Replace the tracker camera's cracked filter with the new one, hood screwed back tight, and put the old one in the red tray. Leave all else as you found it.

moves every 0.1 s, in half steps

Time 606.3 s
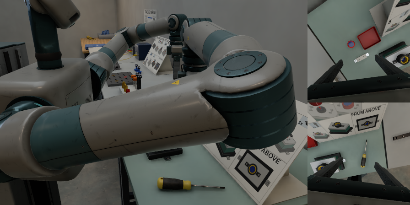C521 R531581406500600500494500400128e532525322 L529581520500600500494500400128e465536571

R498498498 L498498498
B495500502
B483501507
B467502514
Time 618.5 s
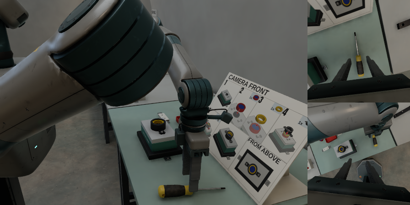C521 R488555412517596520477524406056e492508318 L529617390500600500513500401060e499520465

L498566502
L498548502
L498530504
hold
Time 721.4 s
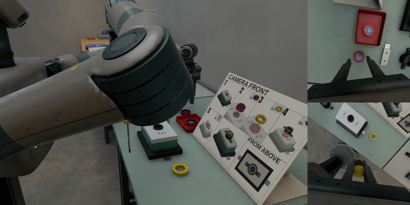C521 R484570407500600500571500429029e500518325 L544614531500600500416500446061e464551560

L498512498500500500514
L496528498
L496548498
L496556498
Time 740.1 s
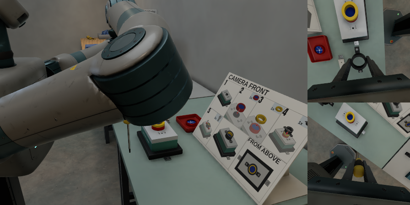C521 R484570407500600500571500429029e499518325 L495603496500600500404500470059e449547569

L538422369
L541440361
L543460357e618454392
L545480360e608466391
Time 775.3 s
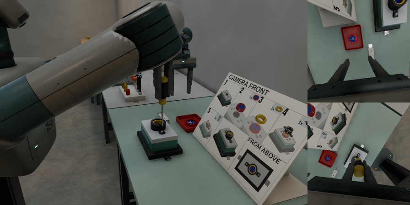C521 R511572447500600500427500431029e500511362 L535595519500600500404500470075e462544561

R498500498500348500500
R500498500500348500500e519544512
R500498500500350500500
R498498500500350500500
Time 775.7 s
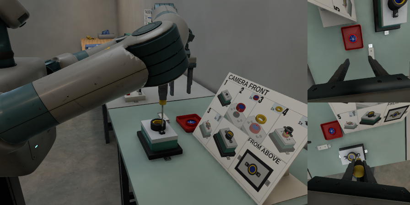C521 R511572447500600500506500400029e504518363 L535595519500600500404500470075e462544561

R496498500500350500500
R496500500500382500500e509526511
R496504498500430500500e501506506
R498508498
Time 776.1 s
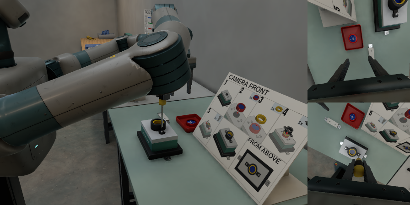C521 R511572447499600500561500421029e505523364 L535595519500600500404500470075e462544561

R498512498e496490498
R498510498500534500500e494482497
R498506496500584500500e488470495
R496504496500626498500
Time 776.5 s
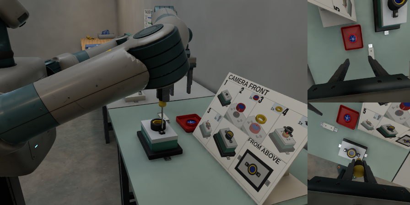C521 R511574447500600500541500409029e504520363 L534595519500600500404500470075e462544561

R496504496500646498500
R496504498498652500500
R496504498500656500500e480458502
R496504498500656500500
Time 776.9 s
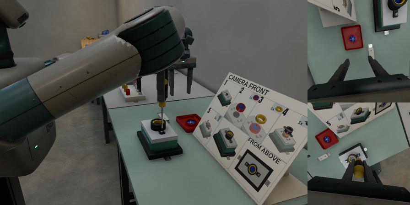C521 R511574447500600500468500405029e501513363 L534595519500600500404500470075e462544561

R496504498500656500500
R496504498500656500500e474452504
R498504498500656500500
R498504498500656500500
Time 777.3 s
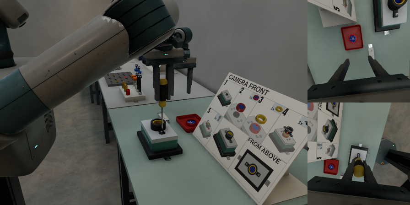C521 R511574447499600500403499477029e497504363 L534595519500600500404500470075e462544561

R498504498498654500500
R498504498498620498500e472460516
R498504498498572498500
hold
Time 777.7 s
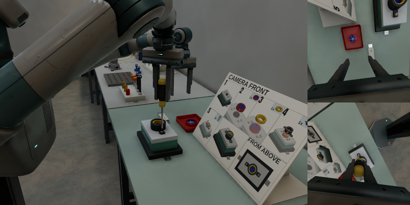C521 R511574447500600500408500538029e492497364 L534595519500600500404500470075e462544561

hold
hold
hold
R498502498500544500500
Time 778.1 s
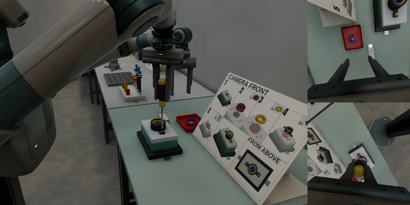C521 R511574447499600500408500540029e492497365 L534595519500600500405500470075e462544561

R498504498500588498500
R498504498498622498500e464460523
R498504498498626498500
R498504498498594498500
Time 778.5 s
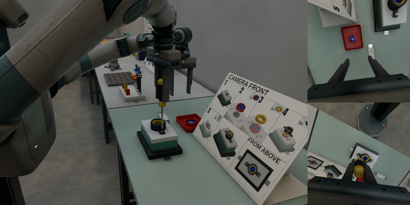C521 R511574447499600500443500582029e487491366 L534595519500600500404500470075e462544561

hold
R498502496500522500500
hold
hold
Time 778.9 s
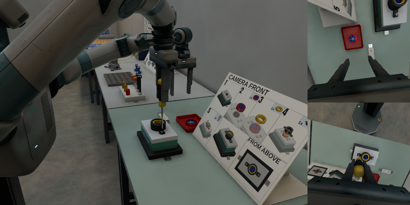C521 R511574447500600500462500592029e485489367 L535595519500600500405500470075e462544561

hold
hold
R498502498498534500500
R498502498498564500500
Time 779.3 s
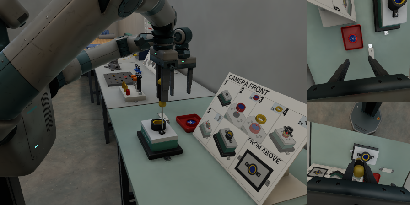C521 R511574447499600500469500595029e485489368 L535595519500600500404500470075e462544561

R498504498498588500500e469472527
R496504496498592498500
R496502496498568498500
R498502496500542500500
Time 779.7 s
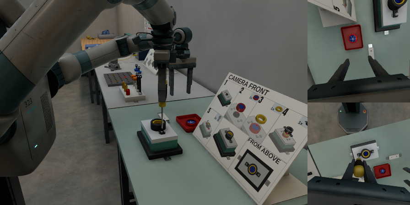C521 R511574447500600500511500599029e479484371 L534595519500600500404500470075e462544561

hold
hold
hold
R496502498
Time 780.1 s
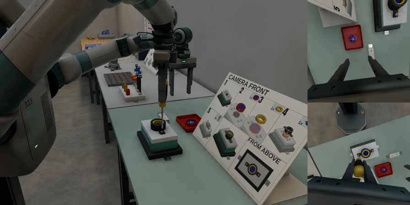C521 R511574447500600500515500599029e479483371 L535595519500600500404500470075e462544561

hold
hold
R496502498498528500500
R498502498500548500500
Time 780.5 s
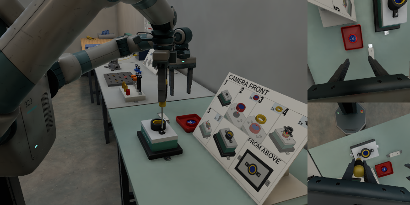C521 R511574447500600500520500598029e479483371 L535595519500600500404500470075e462544561

R498502498500548500500
R498502498500534500500
hold
hold
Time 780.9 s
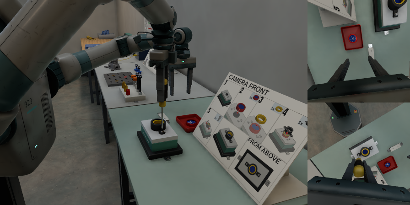C521 R511574447500600500535500594030e477481373 L534595519500600500405500470075e462544561

R498502496500508500500
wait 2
R496500498500502500500
R496498498500498500500
R496490498500486500500
R496480498500468500500
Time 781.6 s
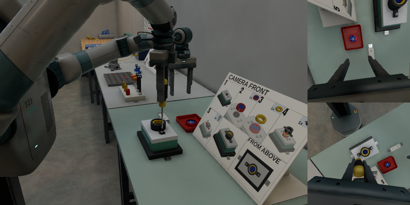C521 R511574447500600500533500594030e477481373 L535595519500600500404500470075e462544561

R496466498500438500500
R496460502500410500500
R496460504500384500500e537534485
R497462510500368502500e541542490
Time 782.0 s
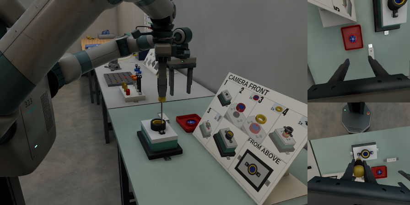C521 R510568448500600499489501599030e480484369 L534595519500600500404500470075e462544561

R495464514500358502500e541544496
R492466517502356502500e540546502
R490468519502354500500
R490470523502354500500
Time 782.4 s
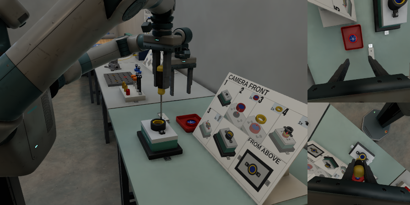C521 R510563451500600500420500560030e486491369 L535595519500600500404500470075e462544561

R488474525500354500500
R487478529500354500500
R487482531500354500500e525544536
R487484533500354500500e520542540
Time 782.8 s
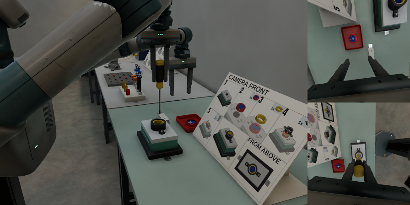C521 R508559455500600500402500480030e491498372 L535595519500600500404500470075e462544561

R487486533500356500500e518540542
R487490535500354502500e516544544
R487494535500354500500
R487500535500354500500
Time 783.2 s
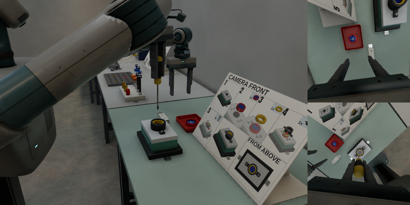C521 R507557462500600500450499414030e494505379 L535595519500600500404500470075e462544561

R487504533500354500500
R487510531500356500500e508538541
R488516525500366500500e501520530
R490522519502380500500e502516522
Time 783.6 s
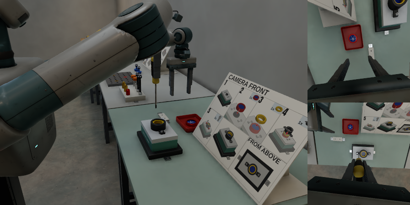C521 R505559467500600499520500402030e496510385 L535595519500600500404500470075e462544561

R493526511500412500500
R495528506500442500500
R498522502500470500500
R496516500
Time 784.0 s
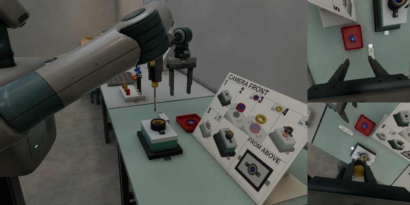C521 R504564469500600499566500424030e497513386 L535595519500600500404500470075e462544561

R496508498
hold
hold
hold
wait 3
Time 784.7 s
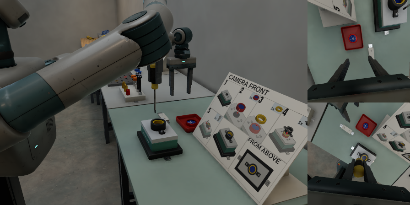C521 R504565469500600500567500426030e497514386 L535595519500600500404500470075e462544561

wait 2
R496506496
R494518495
R494528495
R494530495
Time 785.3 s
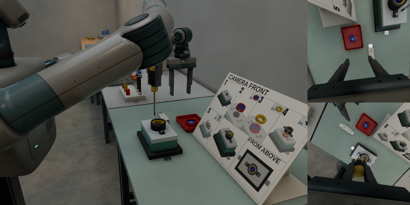C521 R504568469500600500567500426030e498515386 L535595519500600500404500470075e462544561

R496526496
R496520496502498500500
R498516498
R498516498502506500500
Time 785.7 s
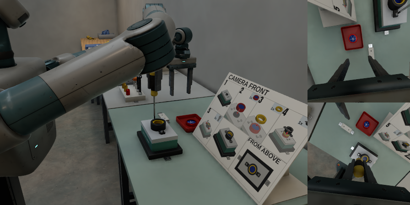C521 R504572469500600500567500426030e499518385 L535595519500600500404500470075e462544561

R498510498500548500500
R498504498500596500500
R496502498500632500500e486468503
R498502498498646500500
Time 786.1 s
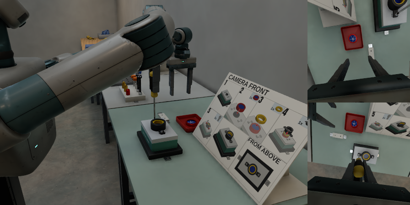C521 R504573469500600501531501405030e499516384 L534595519500600500404500470075e462544561

R498502498498650500500
R498502498498652500500
R498502498500652500500e475460506
R498502498500652500500
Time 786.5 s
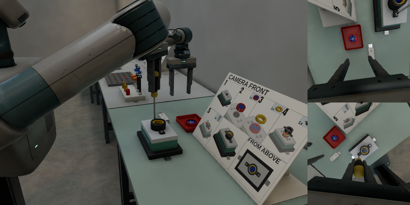C521 R504573469500600500439500421029e495509384 L535595519500600500404500470075e462544561

R498502496500652500500
R498502498498652500500
R498502498498652500500e465454513
R498502498498652500500
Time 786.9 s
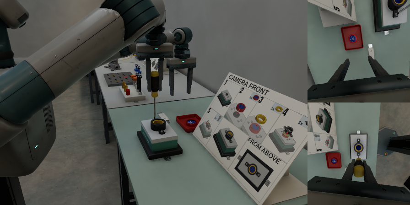C521 R504573469499600500400499496029e490501385 L535595519500600500404500470075e462544561

R496502498498652500500
R496502496498650498500
R496502496498650500500e454456524
R496502498498650500500
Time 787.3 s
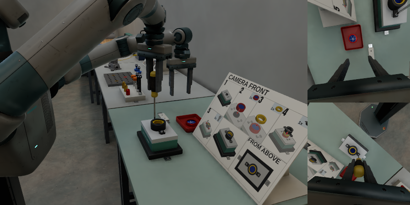C521 R504573469499600501433499574029e483493386 L535595519500600500404500470075e462544561

R498502498498652500500
R498502498498650500500
R498502498498644500500
R498502496498636500500e465480527
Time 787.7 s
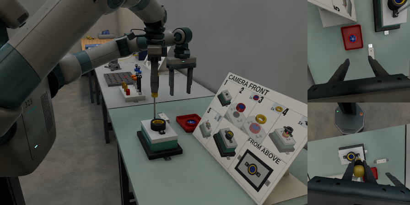C521 R504573469499600501501499600029e475486390 L534595519500600500404500470075e462544561

R498502496498630498500e482492518
R496502496498628500500e495500512
R498502496498614500500e499504510
R498502496498578500500
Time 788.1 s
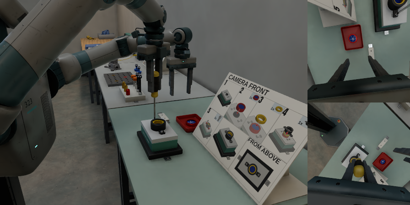C521 R504573469500600501573499568029e472484392 L535595519500600500405500470075e462544561

hold
hold
hold
hold
R498494498
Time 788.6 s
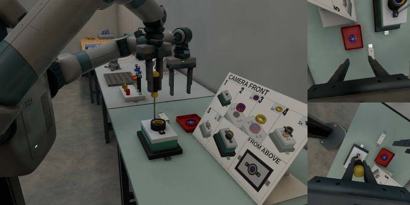C521 R504573469500600501580499560029e471484392 L534595519500600500404500470075e462544561

R498486498498492500500
R496484500498450500500
R496486500500404500500
R496492498500368500500
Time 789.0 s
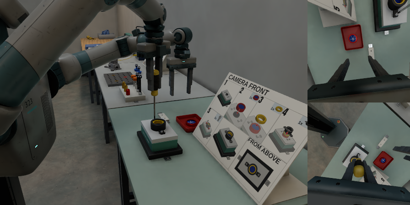C521 R504571469500600500564500577029e473485391 L534595519500600500404500470075e462544561

R498496496502354500500
R498498496500350500500
R496498498500350500500
R496498498500350500500
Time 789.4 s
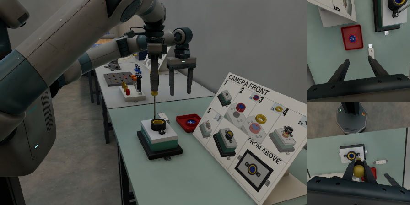C521 R504571469500600500485500599029e483493387 L535595519500600500404500470075e462544561

R496498498502348500500e545550488
R496498496502348500500
R496498496500348500500
R496498496500350500500
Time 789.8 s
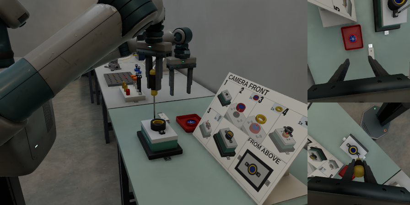C521 R503571469500600500415500552029e490500384 L535595519500600500404500470075e462544561

R498498496500350500500
R498498496500350500500
R498498496500348500500e526546502
R498498496500348500500
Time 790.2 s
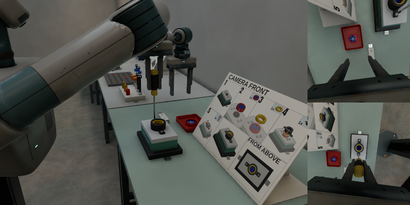C521 R504571469500600500405500469029e495509384 L535595519500600500404500470075e462544561

R500498498500348500500
R500498498500348500500
R500498498500348500500
R498498498500348500500
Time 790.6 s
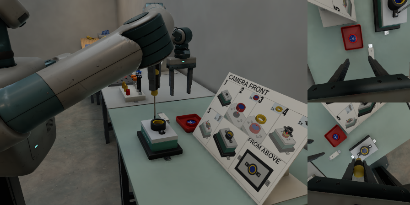C521 R504571469500600500463500407029e498516384 L535595519500600500404500470075e462544561

R498498498500348500500e511534511
R498498498500350498500
R498498500500358498500
R498502500500398500500e503516508
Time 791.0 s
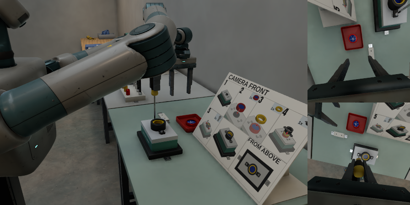C521 R504571469500600500547500412029e500521385 L535595519500600500404500470075e462544561

R498504498498444500500
R498510498e496494500
R496512498500502498500e496490498
R496510498500546498500e492480495
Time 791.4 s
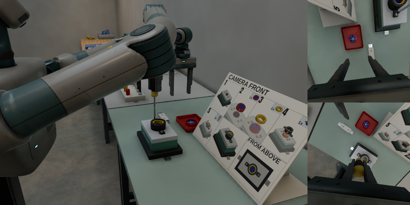C521 R504573469500600500566500425029e500521385 L535595519500600500404500470075e462544561

R496504496500594500500
R498502496500632500500
R498502498500648500500
R498502498500652500500
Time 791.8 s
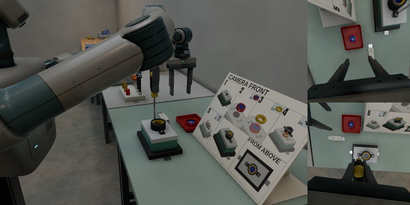C521 R504573469500600500522500402029e498516384 L534595519500600500404500470075e462544561

R496502498500652500500e482464502
R496502498500646500500
R498502498500638500500e486476503
R498504498500636500500
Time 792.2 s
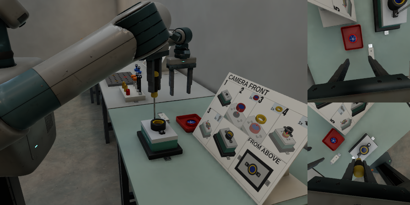C521 R504573469500600500441500419029e495509384 L534595519500600500404500470075e462544561

R498504498500640500500
R498504498500648500500
R498504498498652500500
R498504498498652500500e467456513
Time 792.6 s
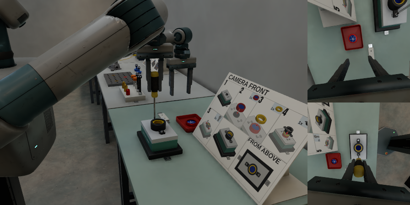C521 R504573469499600501400499498029e492504384 L534595519500600500404500470075e462544561

R498504498498652500500
R496504498498652498500
R496504498498654498500
R496504498498654498500
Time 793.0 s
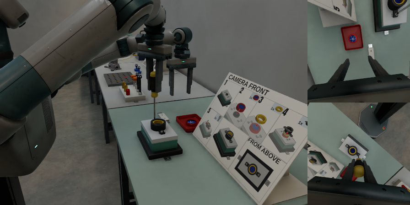C521 R504573469500600501434499575029e486496385 L534595519500600500404500470075e462544561

R498504498498654500500e451458528
R498504498498652500500
R498504498498652500500
R498504498498648500500
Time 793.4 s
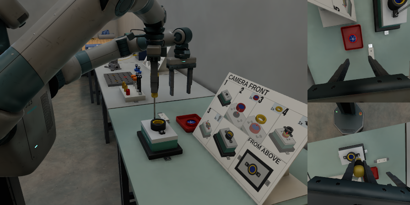C521 R504573469500600501515499599029e478488389 L534595519500600500404500470075e462544561

R498504496498640500500e457474532
R498504496498622500500e480490520
R498504496498582500500
hold
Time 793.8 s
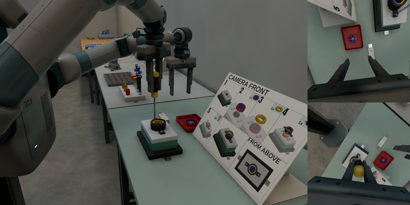C521 R504573469500600501576499565029e472484392 L534595519500600500405500470075e462544561

hold
hold
hold
R496494498
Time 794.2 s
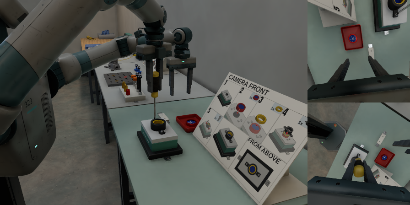C521 R504573469500600501580500561029e472484392 L534595519500600500404500470075e462544561

R496486500498492500500
R496484500498452500500
R496486500500406500500
R496492498500368500500
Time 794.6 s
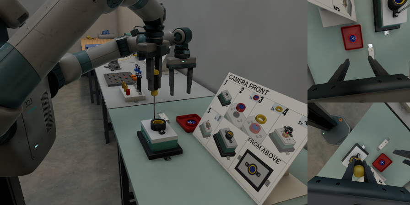C521 R504572469500600500557500582029e474486391 L534595519500600500404500470075e462544561

R496496496500354500500
R498498496500350500500
R496498498502350500500
R496498498502350500500
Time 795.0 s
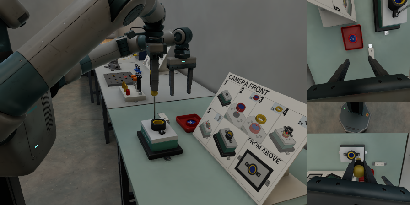C521 R504571469500600500485500599029e483493387 L535595519500600500404500470075e462544561

R496498496502348500500
R497500494500348500500
R498500496500348500500e536550497
R498498496500350500500
